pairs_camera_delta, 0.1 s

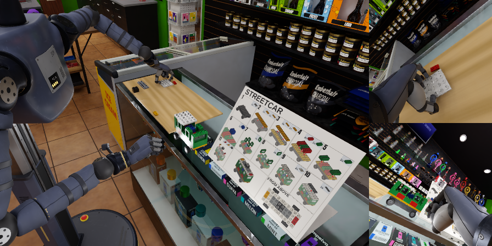R -77 89 917, 77 19 61, 45 -84 -32, 0, tips 21 44 80, 17 46 124, 6 43 74, -10 40 66, -22 39 60. L -116 -238 1486, 0 82 58, -84 31 -44, 33, tips 15 -15 108, 15 -82 111, 7 -45 63, -10 -42 57, -22 -42 51. Base. Camera 674, 0 -82 -58

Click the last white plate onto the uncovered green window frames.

R: position x=+0 y=+0 z=+0 thumb thumb_x=+0 thumb_y=+1 thumb_z=+0 index index_x=+0 index_y=+1 index_z=+1 middle middle_x=+0 middle_y=+0 middle_z=+0 ring ring_x=+0 ring_y=+0 ring_z=+0 little little_x=+0 little_y=+0 little_z=+0 | L: position x=+0 y=+1 z=+1 rotation rx=+0.0 ry=+0.0 rz=+0.1 grip=-15 thumb thumb_x=+0 thumb_y=-5 thumb_z=+0 index index_x=+1 index_y=+7 index_z=-1 middle middle_x=+0 middle_y=+1 middle_z=+0 ring ring_x=+0 ring_y=+0 ring_z=+0 little little_x=+0 little_y=+0 little_z=+0 | base forward=+0 left=+0 turn_left=+0.0
